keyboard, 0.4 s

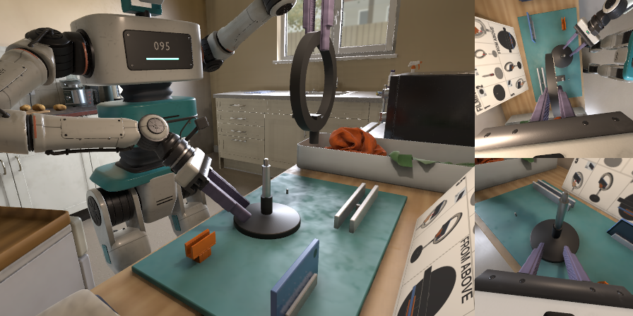R 2 297 592, 71 70 0, 1 0 -100, 50. L 161 -43 626, 0 100 0, -81 0 59, 20. Base. Camera 1161, -1 29 96, 100 4 0

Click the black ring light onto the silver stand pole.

L> a56 r6 s18 x20
